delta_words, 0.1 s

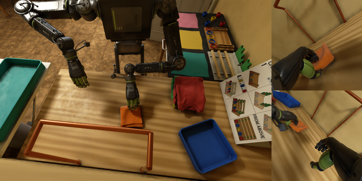R -292 659 466, 11 99 -5, 33 -9 -94, 50, tips 15 14 124, 21 79 125, 4 80 125, -13 80 121, -27 82 110. L -32 777 360, 4 92 -38, -10 39 92, 36, tips 15 -22 125, 21 -72 125, 4 -72 125, -13 -73 122, -28 -75 110. Base. Camera 812, 0 86 52, 100 0 0

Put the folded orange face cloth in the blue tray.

Rt500500500i500500500m500500500r500500500l500500500 L down 6 away 1 open 1t500500500i500501500m500500500r500500500l500500500 B500500500
